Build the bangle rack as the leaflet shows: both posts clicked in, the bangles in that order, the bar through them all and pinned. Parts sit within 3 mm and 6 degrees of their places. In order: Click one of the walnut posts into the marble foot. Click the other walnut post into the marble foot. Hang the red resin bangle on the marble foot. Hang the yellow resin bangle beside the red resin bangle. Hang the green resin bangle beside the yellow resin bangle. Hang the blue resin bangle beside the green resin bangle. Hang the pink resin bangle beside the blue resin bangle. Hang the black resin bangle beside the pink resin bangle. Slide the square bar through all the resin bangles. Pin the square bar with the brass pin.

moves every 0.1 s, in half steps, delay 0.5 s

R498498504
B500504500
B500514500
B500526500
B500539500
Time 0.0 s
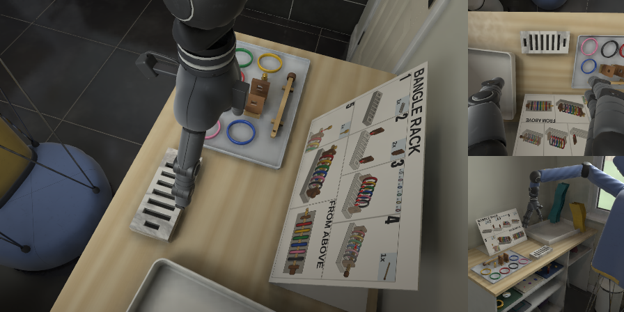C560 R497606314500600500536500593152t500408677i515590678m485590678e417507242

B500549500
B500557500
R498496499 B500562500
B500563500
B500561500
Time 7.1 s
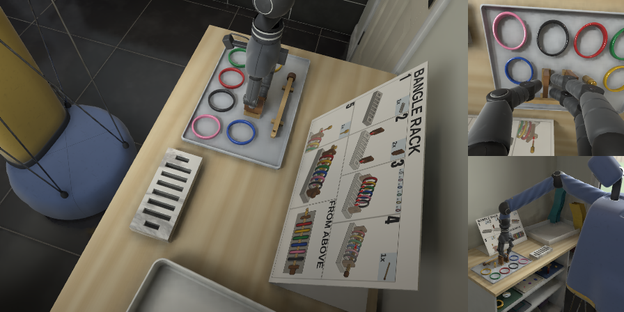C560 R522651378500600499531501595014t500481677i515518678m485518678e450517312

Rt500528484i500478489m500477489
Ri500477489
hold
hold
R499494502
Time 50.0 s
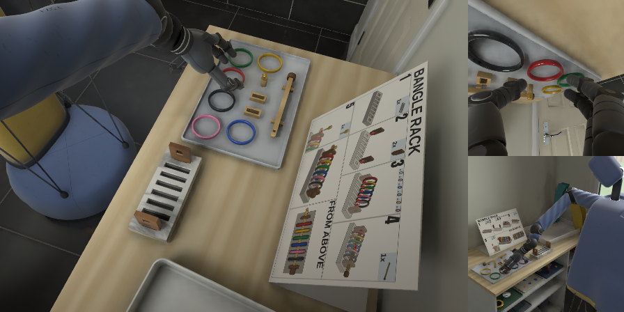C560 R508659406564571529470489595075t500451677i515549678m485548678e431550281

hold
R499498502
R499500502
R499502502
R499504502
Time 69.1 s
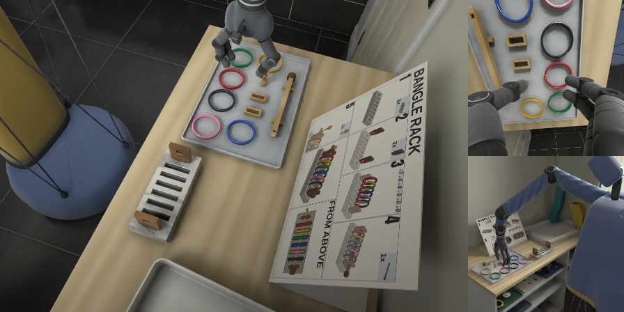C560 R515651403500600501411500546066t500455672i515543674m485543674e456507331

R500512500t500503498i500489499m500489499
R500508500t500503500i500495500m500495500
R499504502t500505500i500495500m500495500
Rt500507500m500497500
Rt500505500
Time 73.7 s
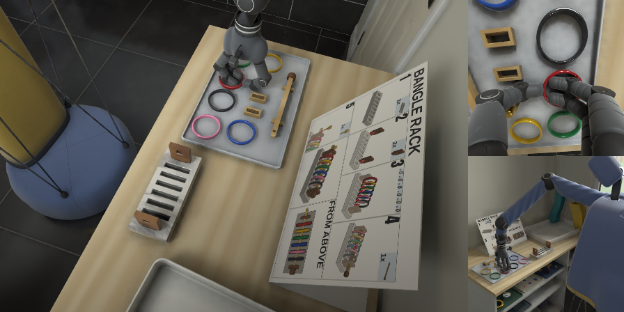C560 R515668403500600500411500546008t500484658i515514660m485514660e459518333

R501490503
R499488502
R497486501e498490504
R499482502
R498482504
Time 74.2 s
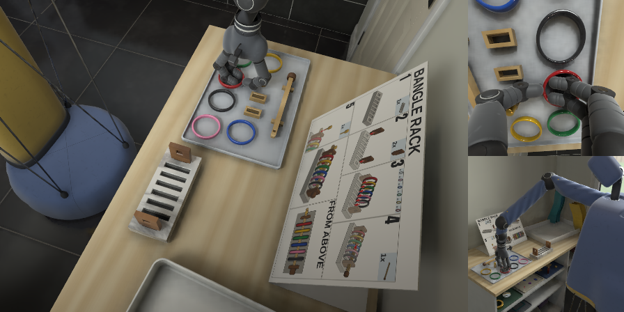C560 R514667403500600500411500546008t500484658i515514660m485514660e459517333

R498484504
R499488502
hold
hold
hold
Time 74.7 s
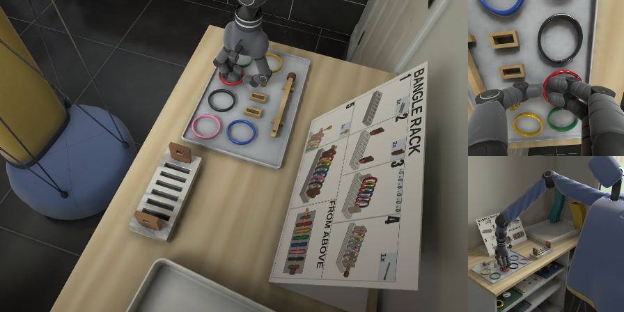C560 R515664403500600500411500546008t500484658i515514660m485514660e458514333

R501498498500502500500
R504498491500504500500
R511498479500510500500
R517496471500516500500
R522496462500518500500
R523496458498520499500
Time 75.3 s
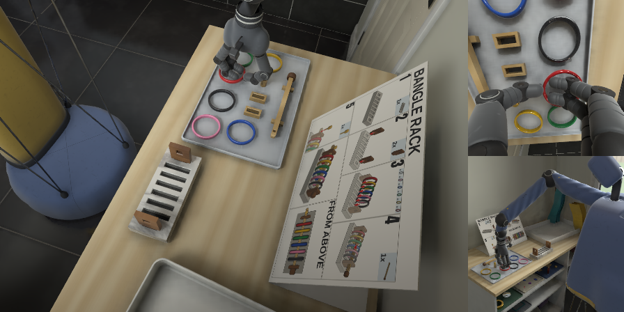C560 R515661403500600500411500546008t500484658i515514660m485514660e458513333

R524496456498522499500
R524496456500522500500
R525496454500522500500
R523500454498522499500e496512482
R522504462499520497500
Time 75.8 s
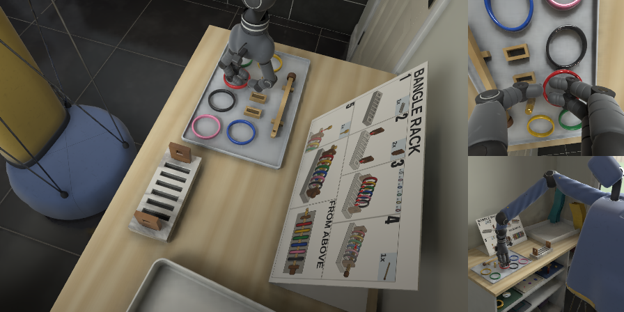C560 R518661396500600500416500555008t500484658i515514660m485514660e457515329

R516506472499514497500
R510510485500508500500
R502510496
R499508502
R499502502498500499500
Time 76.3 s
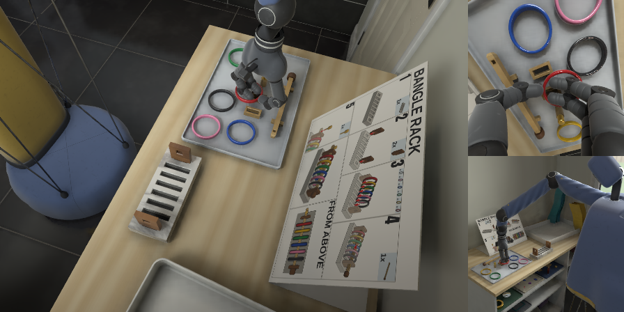C560 R525661383500600500429500571008t500484658i515514660m485514660e455517322

hold
hold
Rt500502499
Rt500501500i500499500m500499500
Rt500499500i500501500m500501500
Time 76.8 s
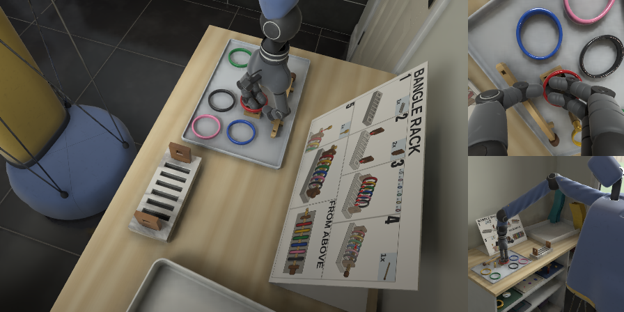C560 R527664379500600500434500575008t500484658i515514660m485514660e455520321

Rt500498500i500502500m500502500
Rt500496500i500504500m500504500
hold
Rt500498500i500503500
hold
hold
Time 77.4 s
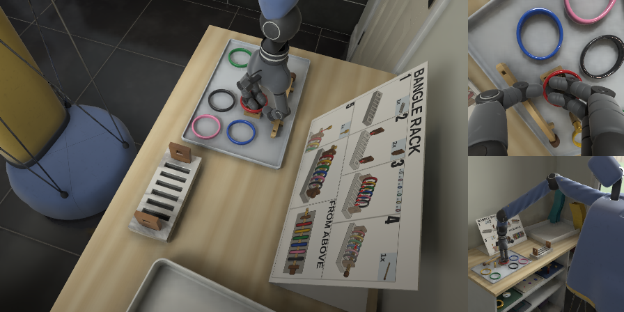C560 R528664379500600499434500575008t500484658i515514660m485514660e455520321

hold
R497494501
R497492501
R497490501m500501500
R498484504
R498478504501500498500t500496501i500503500m500504500
R496470504508500493500t500494501i500506500m500506500
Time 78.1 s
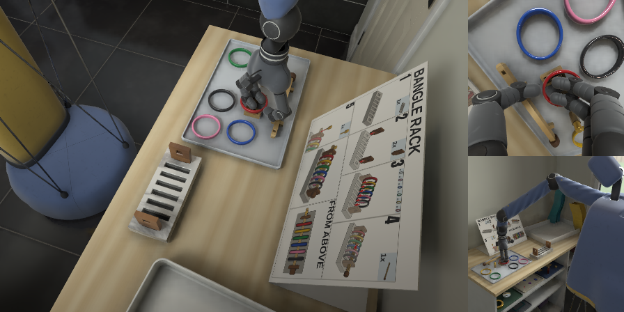C560 R528664379500600499434501575016t500480658i515519660m485518660e455520321

R494466504514500485500t500496500i500504499m500503499e469488437
R494468504520500479500t500490501i500510500m500510500
R489474508524500474500t500498500i500503500m500502500
R488480510525500472500t500490501i500510500m500510500
R489480508525500472500t500499499i500502500m500502500
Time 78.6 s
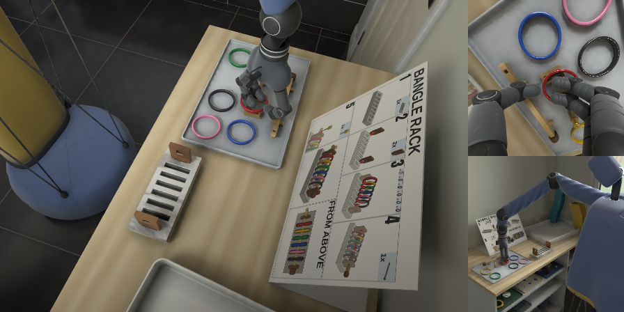C560 R527662379500600499434501575017t500480658i515519660m485519660e454518320

R491484509527502473500t500492502i500509504m500510504e438536409
R491490509529504474500t500494503m500506504
R490498506530506477500t500491510i500514515m500514515
R491502504530506477500t500493509i500505505m500505505
R492504507531508478500t500491512i500510511m500510511
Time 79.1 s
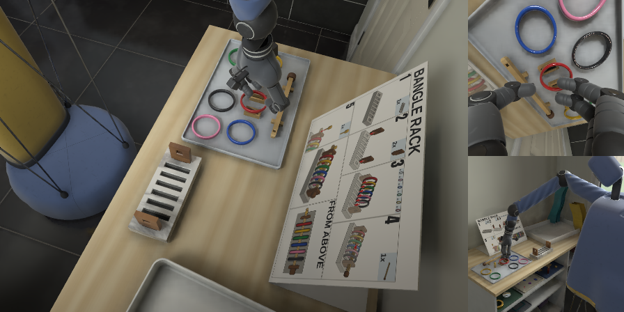C560 R526654380520597516434501576035t500471659i515528660m485528660e442517298

R492508507531508478500t500497504i500500501m500500501e438582436
R490510506531508478500t500494505i500508506m500508506
R490512506529508479500t500499500i500499500m500499500
R494518504521506484500t500494503i500506503m500506503
R496524504512504490500
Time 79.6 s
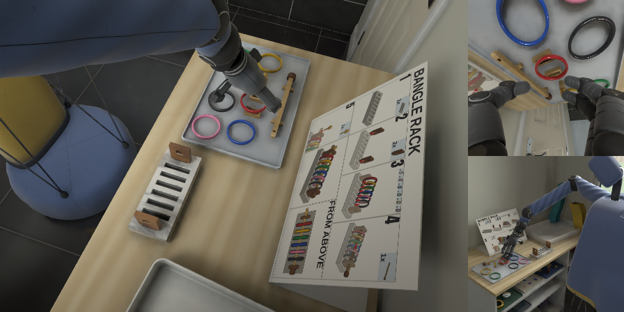C560 R524652382541584537437497578061t500459668i515543672m485543672e426529277

R498526504505502494500t500495502
R498522504504500497500
R497514501t500499500
R497506501
R499502502
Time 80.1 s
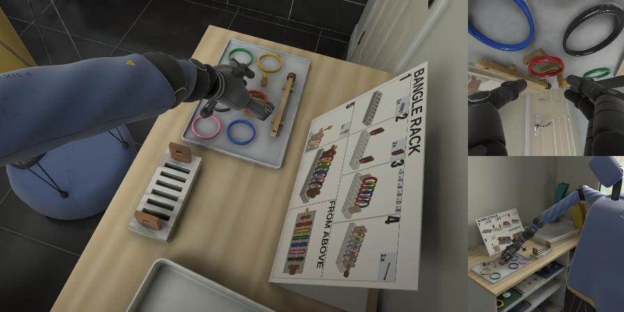C560 R523655384557564551442488580074t500452675i515548676m485548676e413548265

hold
hold
hold
hold
R499500502t500501500i500499500m500499500
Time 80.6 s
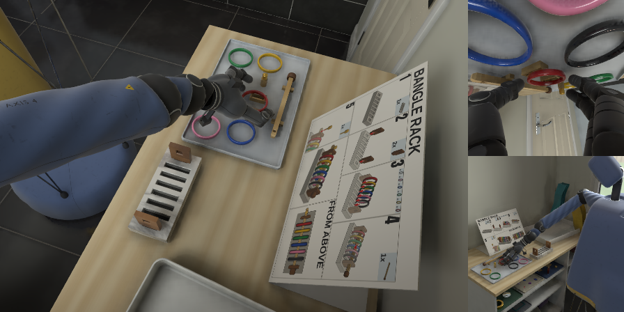C560 R523660384559562552442487580082t500447677i515552678m485552678e411554264

R498502504t500504500i500497500m500497500e504498504
R498504504t500502500
R500502504t500503500m500497500
R498504504t500501500m500499500
Rt500500499
Rt500499500
Rt500499500
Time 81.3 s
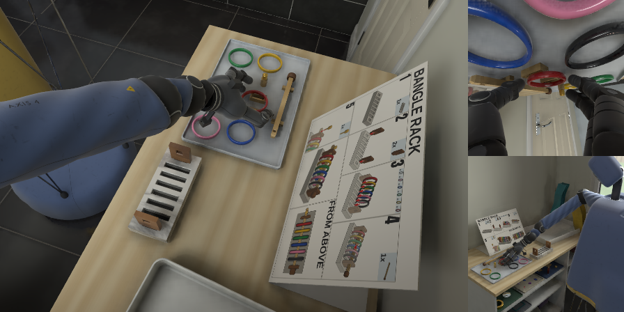C560 R523661384559562552442487580080t500448677i515551678m485551678e411554264

R498498504
Rt500501500
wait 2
Rt500505496i500495497m500495496
hold
Rt500505494i500494494m500495494
Rt500503501i500498500m500498501
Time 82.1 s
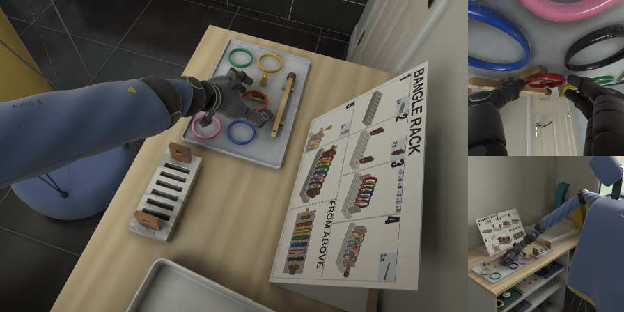C560 R523662384559562552442487580077t500450676i515549678m485549678e412554265

Rt500505502i500496501m500497502
Rt500507502i500494502m500496502
hold
Rt500506498i500492499
hold
hold
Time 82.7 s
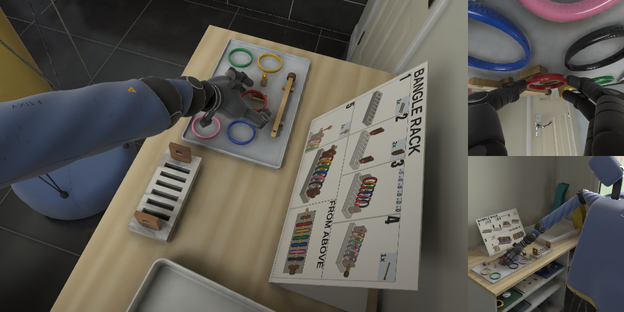C560 R523661384559562552442487580068t500454673i515545674m485543674e412554265

R499496502t500505499
R499494502m500499499
R499490502
R497488501
R499484502
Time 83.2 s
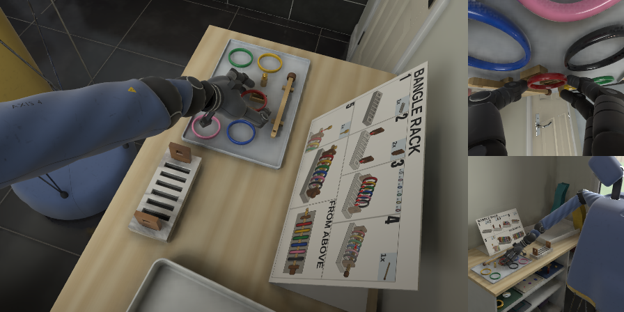C560 R523661384559562552442487580064t500456674i515546676m485539675e412554265

R499484502
R500484504
R498486504
R499488502
hold
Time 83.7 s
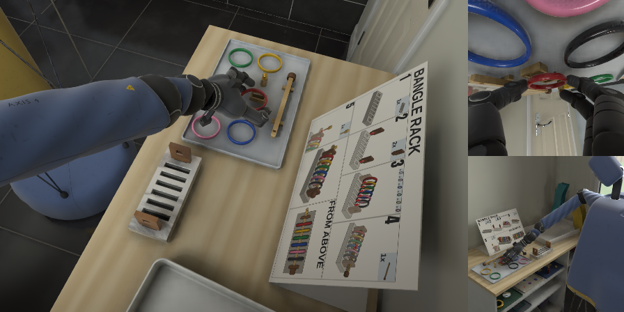C560 R523660384559562552442487580063t500456673i515546676m485538674e412553265

R499496502
hold
hold
R496490503
R495482502
